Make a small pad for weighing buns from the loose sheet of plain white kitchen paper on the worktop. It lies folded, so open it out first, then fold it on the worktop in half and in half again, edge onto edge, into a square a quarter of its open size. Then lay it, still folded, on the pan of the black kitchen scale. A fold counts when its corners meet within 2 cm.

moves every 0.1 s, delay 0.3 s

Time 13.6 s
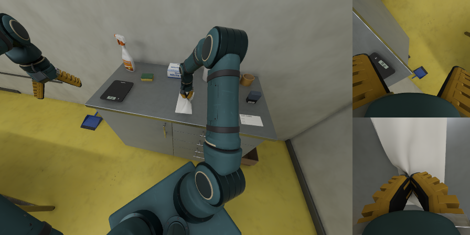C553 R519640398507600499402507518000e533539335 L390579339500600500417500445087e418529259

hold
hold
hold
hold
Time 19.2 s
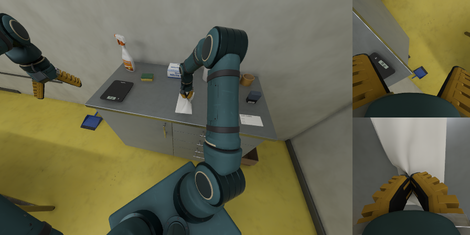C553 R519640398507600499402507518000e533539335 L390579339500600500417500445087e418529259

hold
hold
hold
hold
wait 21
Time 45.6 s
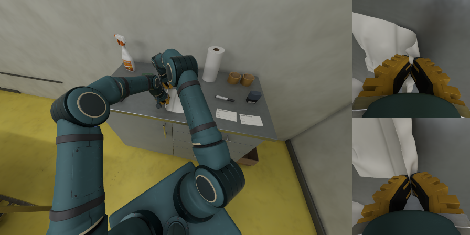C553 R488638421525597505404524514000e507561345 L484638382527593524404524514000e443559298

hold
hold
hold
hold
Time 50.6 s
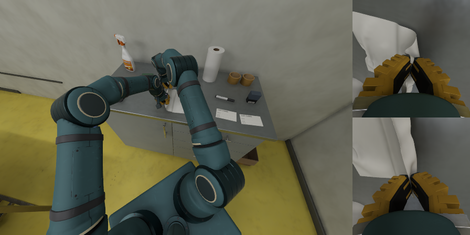C553 R488638421525597505404524514000e507561345 L484638382527593524404524514000e443559298

hold
hold
hold
hold
hold
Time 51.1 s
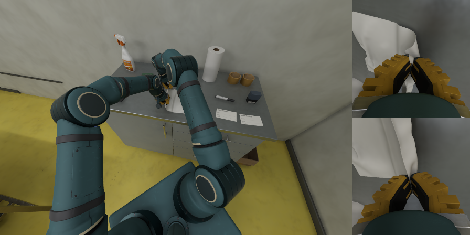C553 R488638421525597505404524514000e507561345 L484638382527593524404524514000e443559298

hold
hold
hold
hold
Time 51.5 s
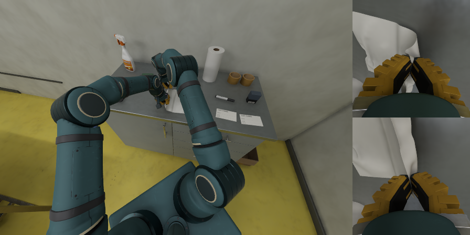C553 R488638421525597505404524514000e507561345 L484638382527593524404524514000e443559298

hold
hold
hold
hold
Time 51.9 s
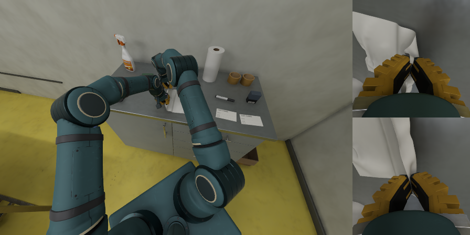C553 R488638421525597505404524514000e507561345 L484638382527593524404524514000e443559298

hold
hold
hold
hold
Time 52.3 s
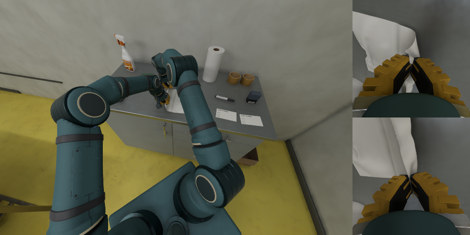C553 R488638421525597505404524514000e507561345 L484638382527593524404524514000e443559298

hold
hold
hold
hold
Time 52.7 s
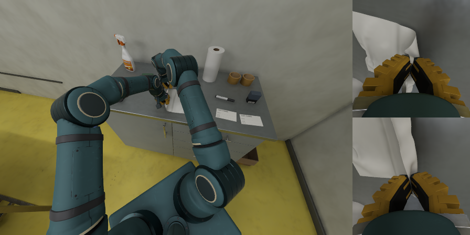C553 R488638421525597505404524514000e507561345 L484638382527593524404524514000e443559298

hold
hold
hold
hold
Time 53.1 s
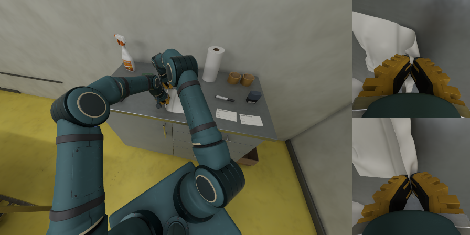C553 R488638421525597505404524514000e507561345 L484638382527593524404524514000e443559298

hold
hold
hold
hold
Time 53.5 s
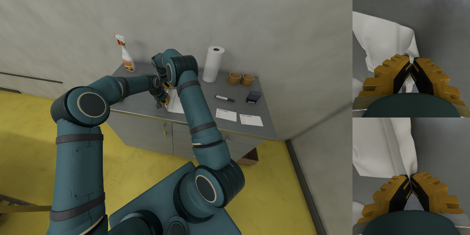C553 R488638421525597505404524514000e507561345 L484638382527593524404524514000e443559298

hold
hold
hold
hold
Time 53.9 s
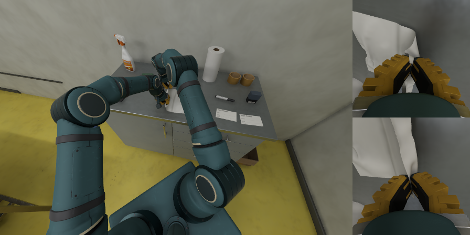C553 R488638421525597505404524514000e507561345 L484638382527593524404524514000e443559298

hold
hold
hold
hold
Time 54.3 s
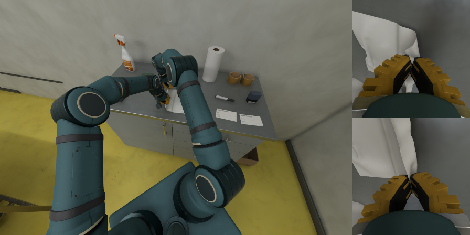C553 R488638421525597505404524514000e507561345 L484638382527593524404524514000e443559298

hold
hold
hold
hold
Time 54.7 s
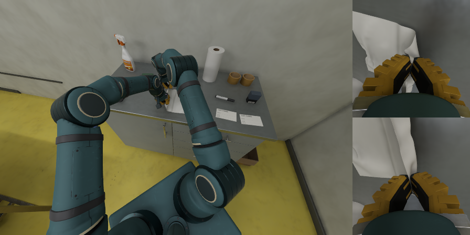C553 R488638421525597505404524514000e507561345 L484638382527593524404524514000e443559298

hold
hold
hold
R504495499501500505500 L503495500501500505500
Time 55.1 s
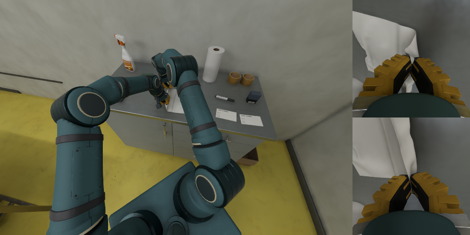C553 R488638421525597505404524514000e507561345 L484638382527593524404524514000e443559298

R509489499502500512500 L506490499501500512500
R515484498502500518500 L512485498502500518500
R518484497503500521500 L514485497503500521500
R518485497503500523500 L516485498504500523500
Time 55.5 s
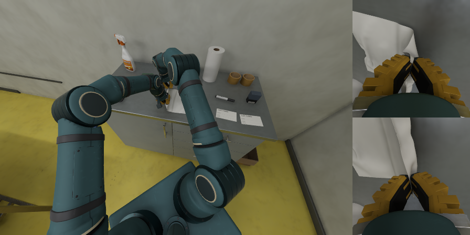C553 R490637420520598506403519514000e508560344 L485637382522594525403519514000e445558298

R519486497503500523500 L518487497504500523500e547494493
R522489497503500523500 L522490497503500524500e548501493
R523494497503500523500 L522495497503500523500
R525498497504500524500 L526498497504500524500
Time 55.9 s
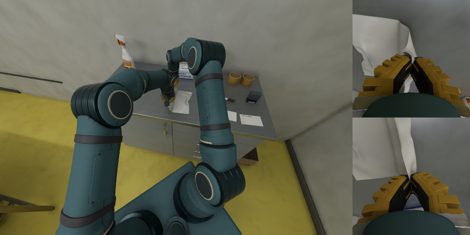C553 R496631419490599510402489514000e524549342 L490631381493595529402489514000e462552295

R527502496504500523500 L527503495504500523500
R528507496503500522500 L528508495503500522500
R528512496503500522500 L527512496503499521500
R526517497503500519500 L526517497503500519500
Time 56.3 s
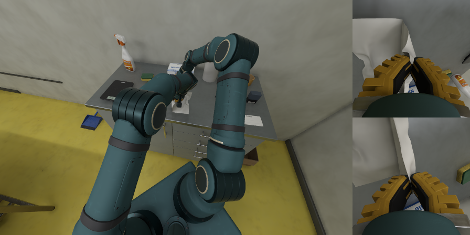C553 R506628418458590515411456513000e545545339 L500628380463586534411456513000e482554293

R524518497502500516500 L524519496502500516500
R517516497501499511500 L517517497502500511500
R512513498501500507500 L511513498501500507500
R506508499501500504500 L505507499
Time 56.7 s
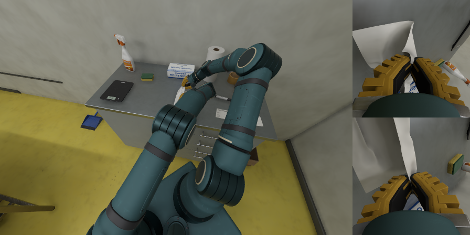C553 R517634417435573519427432511000e564551338 L511634378439571537427432511000e501567292

L502503499500500501500
hold
hold
hold
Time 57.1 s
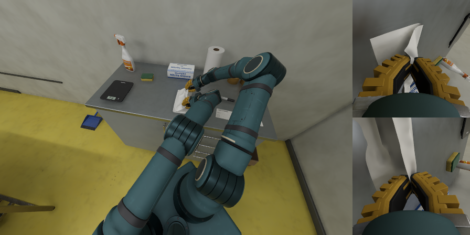C553 R522638416428566520434425509000e572558338 L516638378433564537434426510000e507578291

hold
hold
hold
hold
hold
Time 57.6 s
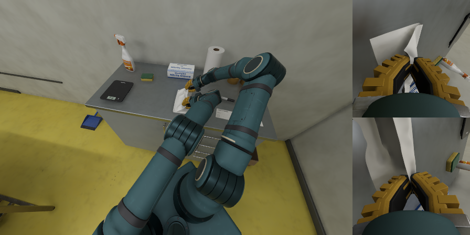C553 R522638416428566520434425509000e572558338 L516638378433564538434426510000e508578291

hold
hold
hold
hold
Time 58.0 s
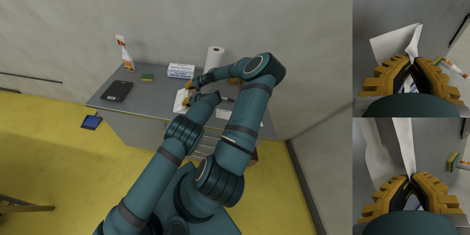C553 R522638416428566520434426509000e572558338 L516638378433564538434426510000e508578291

hold
hold
hold
hold
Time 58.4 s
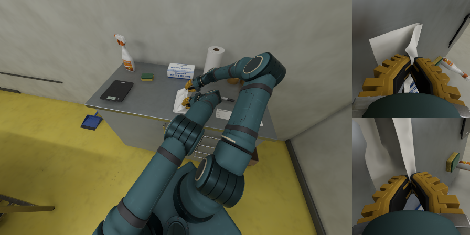C553 R522638416428566520434426509000e572558338 L516638378433564538434426510000e508578291

hold
hold
hold
hold
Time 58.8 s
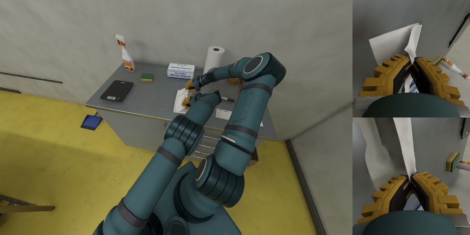C553 R522638416428566520434426509000e572558338 L516638378433564538434426510000e508578291

hold
hold
hold
hold
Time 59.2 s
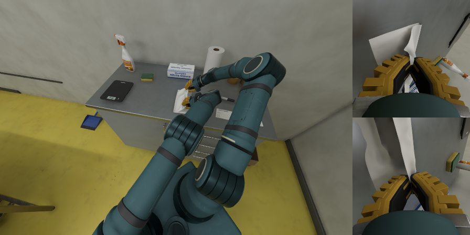C553 R522638416428566520434426509000e572558338 L516638378433564538434426510000e508578291

hold
hold
hold
hold
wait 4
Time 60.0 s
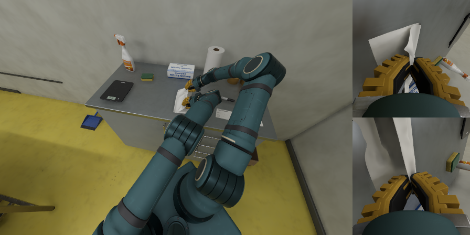C553 R522638416428566520434426509000e572558338 L516638378433564538434426510000e508578291

hold
hold
hold
hold
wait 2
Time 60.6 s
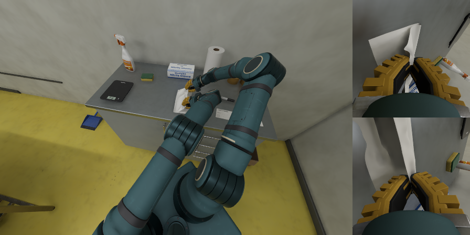C553 R522638416428566520434426509000e572558338 L516638378433564538434426510000e508578291

hold
hold
hold
hold
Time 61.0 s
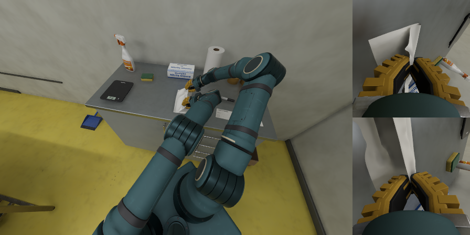C553 R522638416428566520434426509000e572558338 L516638378433564538434426510000e508578291

hold
hold
hold
hold
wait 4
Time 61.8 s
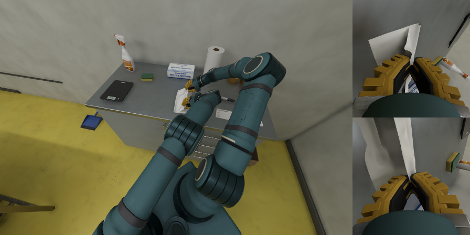C553 R522638416428566520434426509000e572558338 L516638378433564538434426510000e508578291

hold
hold
hold
hold
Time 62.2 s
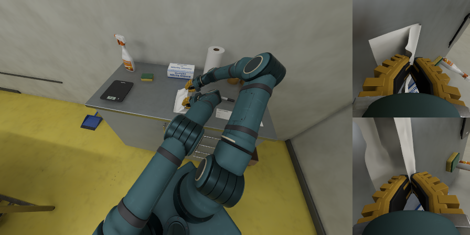C553 R522638416428566520434426509000e572558338 L516638378433564538434426510000e508578291

hold
hold
hold
hold
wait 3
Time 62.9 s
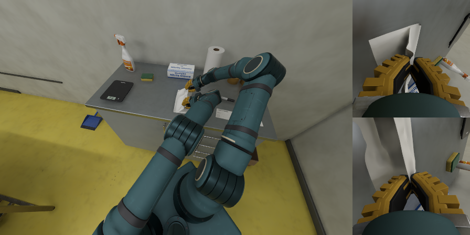C553 R522638416428566520434426509000e572558338 L516638378433564538434426510000e508578291

hold
hold
hold
hold
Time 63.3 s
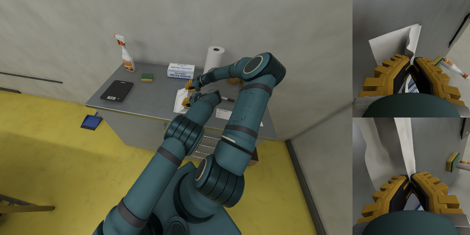C553 R522638416428566520434426509000e572558338 L516638378433564538434426510000e508578291

hold
hold
hold
hold
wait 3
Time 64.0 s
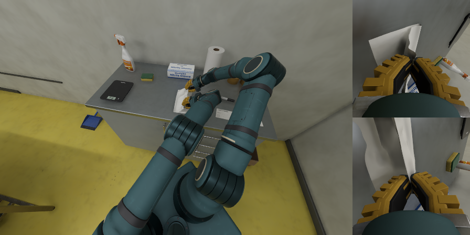C553 R522638416428566520434426509000e572558338 L516638378433564538434426510000e508578291

hold
hold
hold
hold
hold
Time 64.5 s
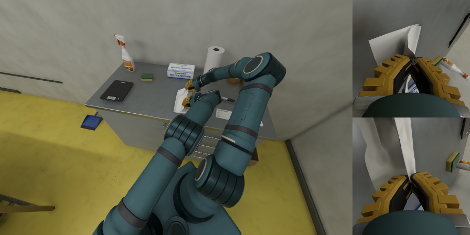C553 R522638416428566520434426509000e572558338 L516638378433564538434426510000e508578291

hold
hold
hold
hold
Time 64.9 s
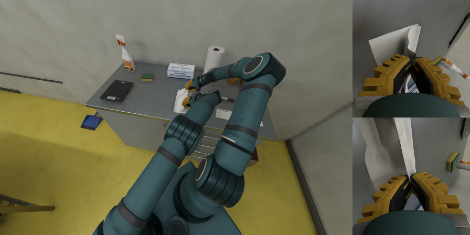C553 R522638416428566520434426509000e572558338 L516638378433564538434426510000e508578291

hold
hold
hold
hold
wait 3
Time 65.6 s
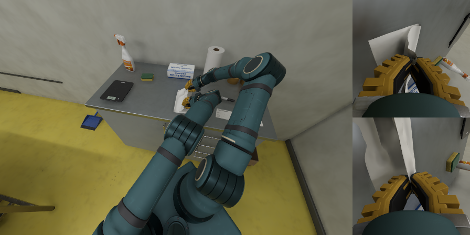C553 R522638416428566520434426509000e572558338 L516638378433564538434426510000e508578291

hold
hold
hold
hold
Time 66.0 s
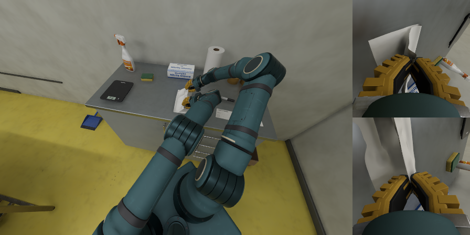C553 R522638416428566520434426509000e572558338 L516638378433564538434426510000e508578291

hold
hold
hold
hold
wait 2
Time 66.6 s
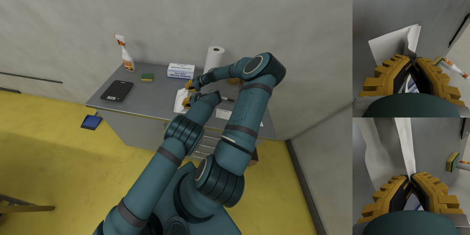C553 R522638416428566520434426509000e572558338 L516638378433564538434426510000e508578291

hold
hold
hold
hold
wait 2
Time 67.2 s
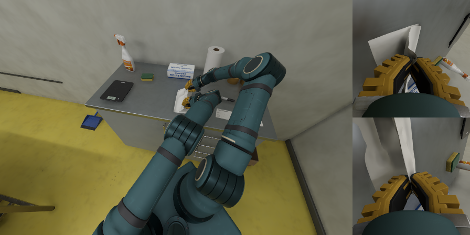C553 R522638416428566520434426509000e572558338 L516638378433564538434426510000e508578291

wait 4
R504506500500500501500 L504505498500500501500
R509511499 L507510495500500502500
R511514499500500501500 L509513494
R508513500 L508512495
R505511500 L505511496
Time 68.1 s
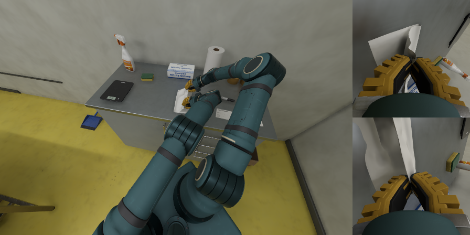C553 R523639416428566520434425509000e573559338 L517639377433564538434426510000e508579291

R504508500e506508501 L503508497
R502504500 L502503499
hold
hold
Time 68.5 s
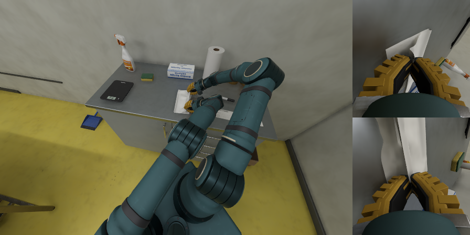C553 R526645416427565519435425509000e575563339 L520644375432563537435425510000e510583291

hold
hold
hold
hold
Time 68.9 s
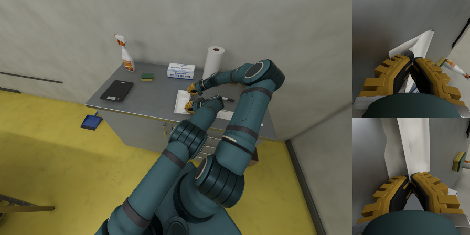C553 R527646416427566520435425509000e576564339 L520645375432563538435425510000e511583290

hold
hold
hold
hold
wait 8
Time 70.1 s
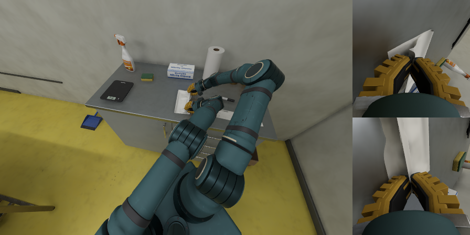C553 R527646416427566520435425509000e576564339 L520645375432563538435425510000e511583290

hold
hold
hold
hold
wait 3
